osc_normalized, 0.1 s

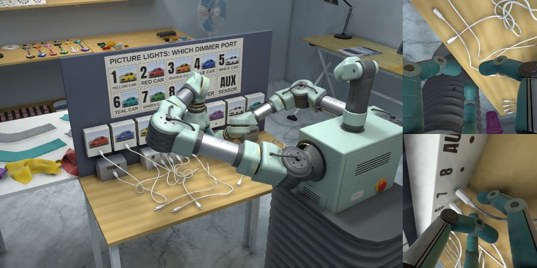R 626 112 35, 63 16 -76, -78 20 -60, 35, tips 0 29 102, 18 10 147, -20 18 146. L 421 304 209, 0 1 -100, 100 -9 0, 28, tips 0 22 133, 19 -11 132, -19 -11 132. Base. Camera -650 927 924, 76 -46 -47, -51 -86 0

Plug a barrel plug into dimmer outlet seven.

[0.000, 0.000, 0.000, 0.000, 0.000, 0.000, 0.62, 0.000, 0.000, 0.000, -0.057, -0.032, 0.000, 0.046, -0.054, 0.008, 0.000, 0.000, 0.000, 0.000, 0.000, 0.000, 0.60, 0.000, 0.000, 0.000, 0.000, 0.000, 0.000, 0.000, 0.000, 0.000, 0.000, 0.000, 0.000]
